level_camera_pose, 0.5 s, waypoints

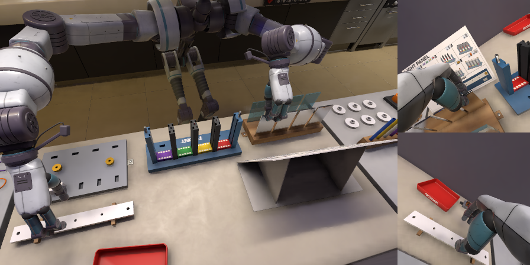R -368 568 182, 1 100 -3, 23 -3 -97, 59, tips 22 19 153, 30 98 155, 5 98 154. L 277 535 524, 1 100 -5, -24 5 97, 0, tips 22 -48 153, 30 -68 155, 6 -69 154. Camera 669, 2 78 63, 100 -2 0
R408642295501600497523497403059t500500500i500500500m500500500 L569634381501600495476505597000t500500500i500500500m500500500

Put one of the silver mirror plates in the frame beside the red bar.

L569620381501600495476505597000t501486495i499510496m500504498
